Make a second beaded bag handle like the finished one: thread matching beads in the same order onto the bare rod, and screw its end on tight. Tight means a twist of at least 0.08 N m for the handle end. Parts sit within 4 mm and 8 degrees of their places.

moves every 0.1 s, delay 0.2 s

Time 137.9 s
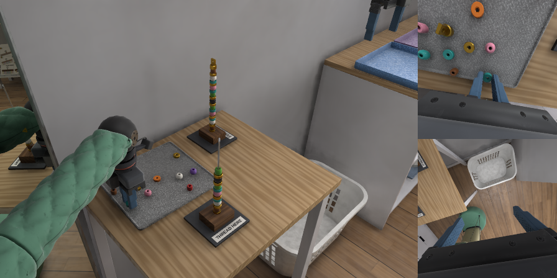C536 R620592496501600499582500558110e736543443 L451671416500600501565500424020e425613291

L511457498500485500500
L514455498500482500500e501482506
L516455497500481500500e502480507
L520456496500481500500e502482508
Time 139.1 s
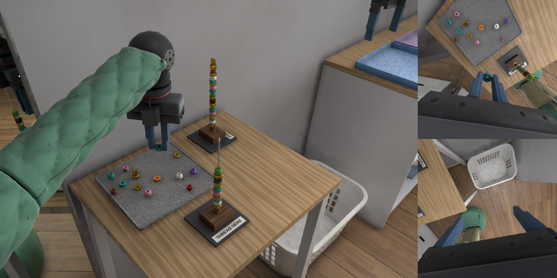C536 R620592496501600499582500558110e736543442 L476623412499600500599501490020e428590297

L535473492500481499500e506482514
L538475493500481499500e506481514
L538479493500482500500
L536489492500482500500
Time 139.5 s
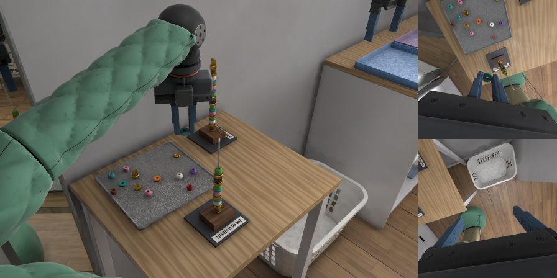C536 R620592496501600499582500558110e736543442 L491610409499600500598501518020e430580301

L529499493500483499500
L520507495500489499500
L512511496
L505510497500499500500
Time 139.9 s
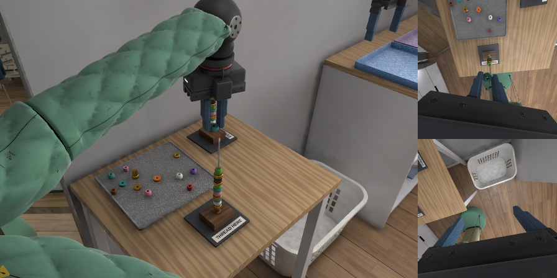C536 R620592496500600499582500558110e736543442 L504609407499600500591501541020e432575305

L502506498
hold
hold
hold
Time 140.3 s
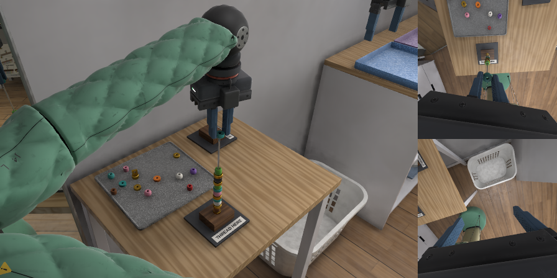C536 R620592496501600499582500558110e736543442 L506612406499600499591501541020e432576306

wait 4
L499499498
hold
hold
hold
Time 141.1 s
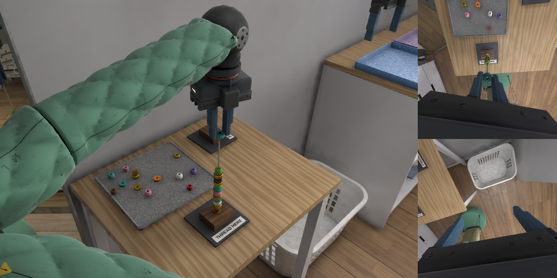C536 R620592496501600499582500558110e736543442 L505613406499600499591501541020e432577305

L500500498
hold
L500500498
L500501498
L499502498
L499502498
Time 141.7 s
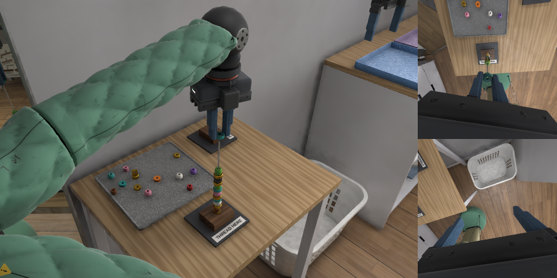C536 R620592496501600499582500558110e736543442 L505613406499600499591501541020e432577305

L500503499
L500503499
L500503498
L500503498
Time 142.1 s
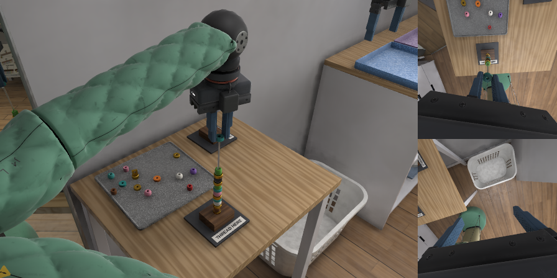C536 R620592496501600499582500558110e736543442 L505615406499600499591501541020e431578305

L500503499
L500502499
L500501499
hold
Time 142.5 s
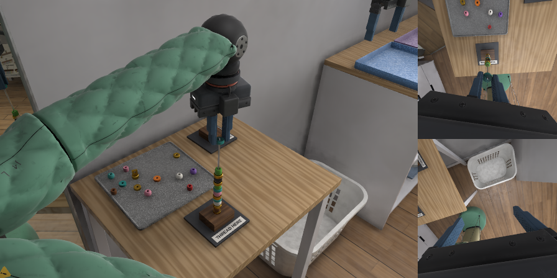C536 R620592496501600499582500558110e736543442 L505617406499600499591501541020e431579305

hold
hold
L499499498500500500509
hold
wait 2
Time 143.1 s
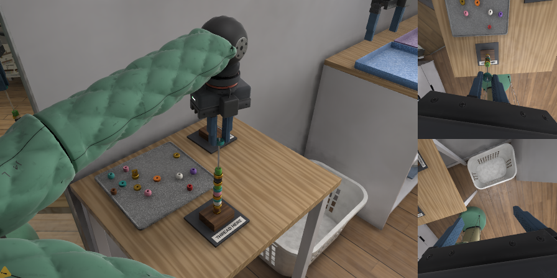C536 R620592496501600499582500558110e736543442 L505617406499600499591501541022e431579305

hold
hold
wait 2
L500493499e501497501
L498487499e502495501
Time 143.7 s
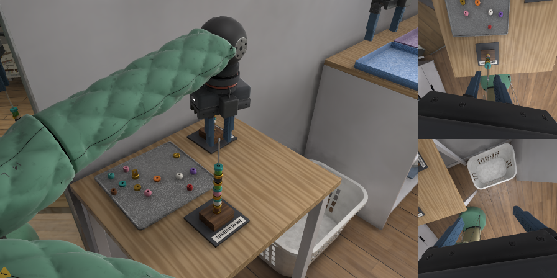C536 R620592496501600499582500558110e736543442 L505617406499600499591501541029e431579305

L492482502e501496500
L484482505e500498500
L473493510e498505500
L465506515501500500503e496512500
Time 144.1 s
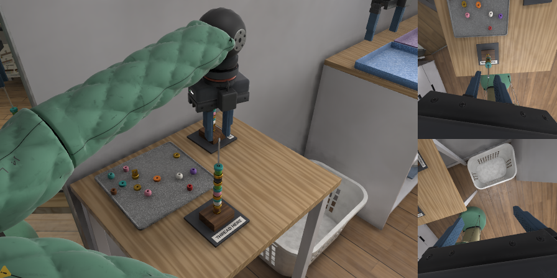C536 R620592496500600499582500558110e736543442 L502611407499600499591501541029e432576304

L464518515e495516501
L466524514500500500500e495517502
L469528512500500500497e496518502
L472530511
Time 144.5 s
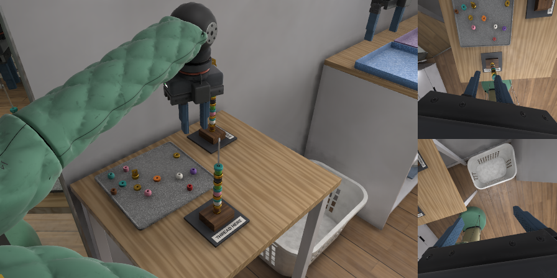C536 R620592496501600499582500558110e736543442 L487617414500600499591501541032e430582303

L473532510
L473534510
L475536510
L477536510e497516505
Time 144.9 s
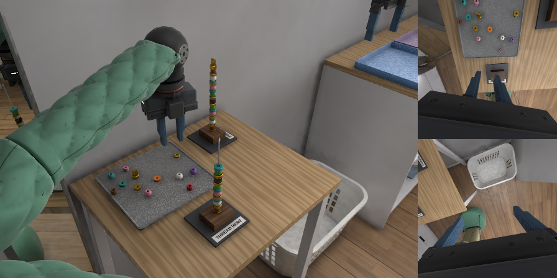C536 R620592496500600499582500558110e736543442 L476630419500600499591500541029e428590303

L479537508501500501503e498515505
L481537507e498517505
L483539506e498520507
L486537506500500500497e498518508
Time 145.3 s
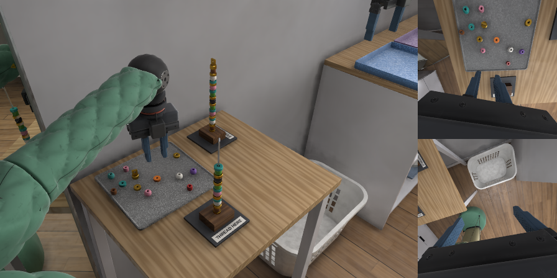C536 R620592496501600499582500558110e736543442 L466646424499600500591501541029e427597303

L489534504e499516507
L492530503e499515506
L495523501e499513505
L497516500e500509506
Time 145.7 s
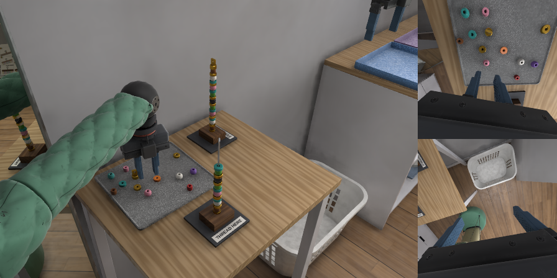C536 R620592496501600499582500558110e736543442 L461663426499600499591501541029e426603305

L498512499e500507504
L500506499
L500501499500500500503
hold
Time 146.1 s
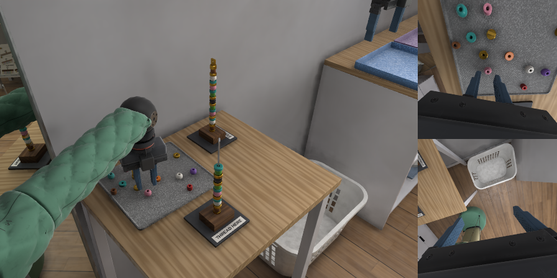C536 R620592496501600499582500558110e736543442 L459670427499600500591501541029e426605305

hold
L500498499501500500497
hold
L500499499500500500500
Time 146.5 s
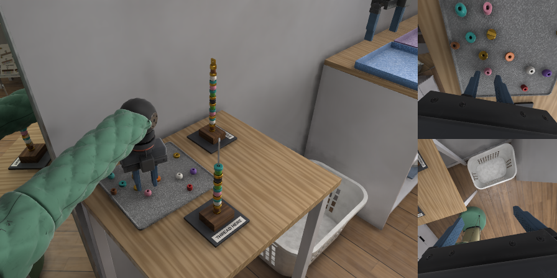C536 R620592496501600499582500558110e736543442 L460670427499600500591501541032e426606305

L500499499
hold
hold
L500504498
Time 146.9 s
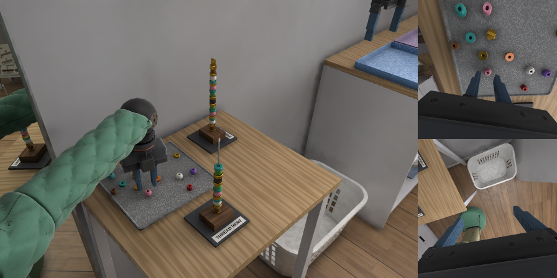C536 R620592496501600499582500558110e736543442 L459670427499600500591501541029e426606305

L501509498500500500503
L501513499
L500513499
L500510499500500500497
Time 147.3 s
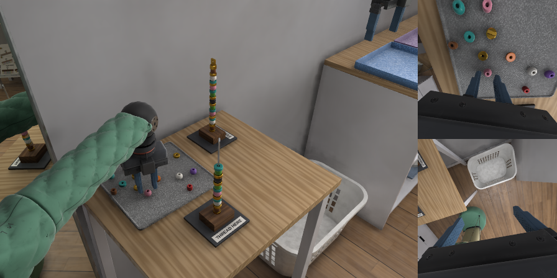C536 R620592496501600499582500558110e736543442 L460674427499600499591501541032e426607305

L500506499
hold
hold
L500499499501500500497
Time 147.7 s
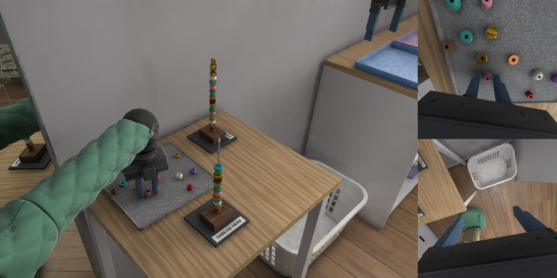C536 R620592496501600499582500558110e736543442 L460677427499600499591501541029e426609305

hold
L500499498500500500497
hold
L500499499500500500497
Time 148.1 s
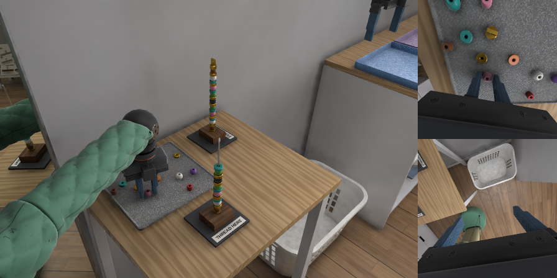C536 R620592496501600499582500558110e736543442 L460677427499600500591501541023e426609305

hold
L500499499500500500497
hold
hold
hold
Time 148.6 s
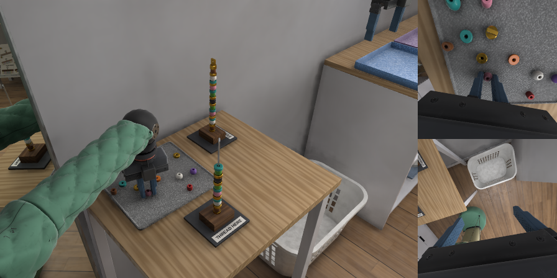C536 R620592496501600499582500558110e736543442 L460678427499600499591501541019e426609305

L500493499
L500486499
L502476498e501490503
L503468497e501487502
L506459496e501485501
L510454495e502484502
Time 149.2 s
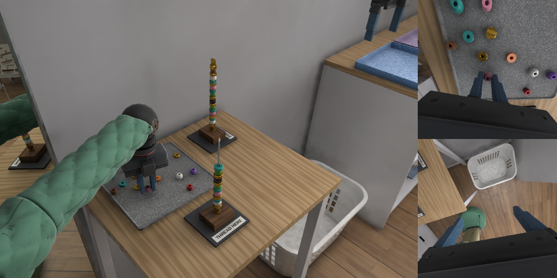C536 R620592496501600499582500558110e736543442 L460668427499600500591501541019e426605305

L514452493e503482503
L516454492e503483503
L517454491e503482502
L519456489e503483502
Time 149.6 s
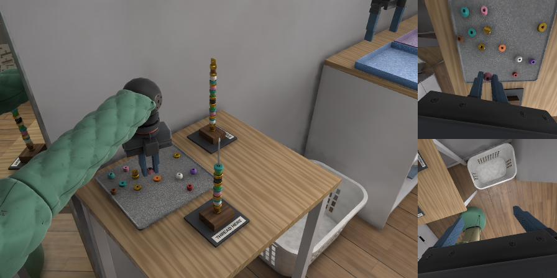C536 R620592496501600499582500558110e736543442 L465651425499600500591501541019e427597303

L521458489e503484503
L523458488e503484503
L525461487e503484503
L526462487e504484504
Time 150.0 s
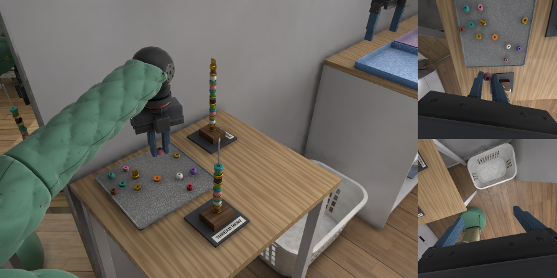C536 R620592496501600499582500558110e736543442 L475630420499600500591501541019e428589302

L530463485e505483505
L532465484e505483506
L534469484e505484506
L535475483e505486507
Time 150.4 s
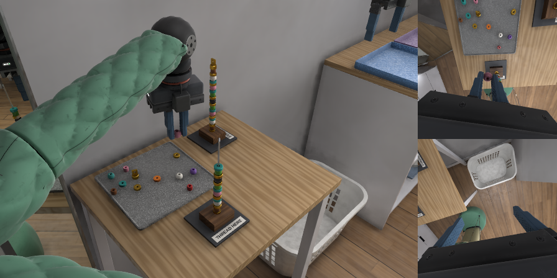C536 R620592496501600499582500558110e736543442 L486617415499600500591501541019e430580303

L533484483e504490507
L529494485
L521505489
L512511493
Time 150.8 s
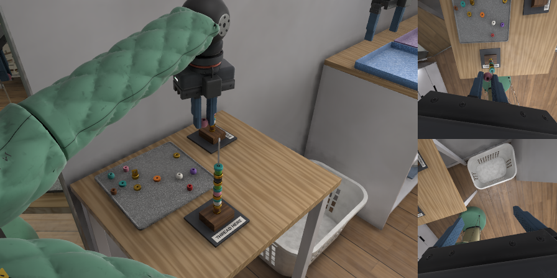C536 R620592496500600499582500558110e736543442 L502608407499600500591501541019e432575304

L505510496
L502506497
L501502498
hold
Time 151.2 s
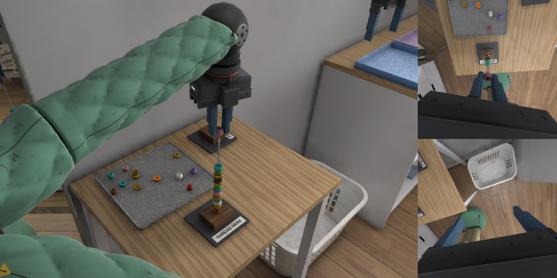C536 R620592496501600499582500558110e736543442 L505612406499600499591501541019e432576305

hold
hold
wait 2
L500500498
L500501498
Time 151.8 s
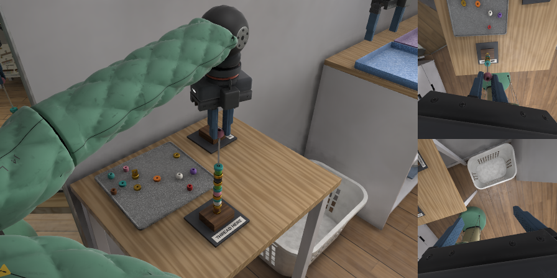C536 R620592496501600499582500558110e736543442 L506612406499600499591501541019e432576305

L499502499
L499502499
L500503499
L500503498
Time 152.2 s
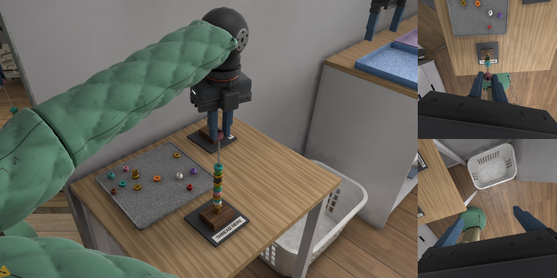C536 R620592496501600499582500558110e736543442 L505613406499600499591501541019e432577305

L500503498
L500503498
L500503498
L500502499
